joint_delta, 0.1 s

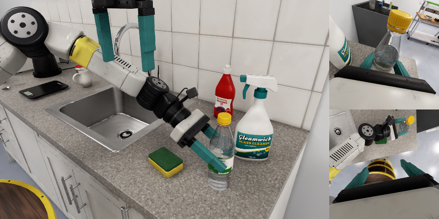R joints -6 0 -3 89 -9 91 3, 472 -204 1267, 0 0 -100, 0 -100 0, 110. L joints -11 55 32 86 50 22 -106, 614 -374 1003, 7 -86 -50, -100 -8 0, 58. Camera 182 -557 1384, 66 59 -46, 65 -76 -4

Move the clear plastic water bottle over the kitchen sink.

R500499500500500500500500 L489485486494494514525489
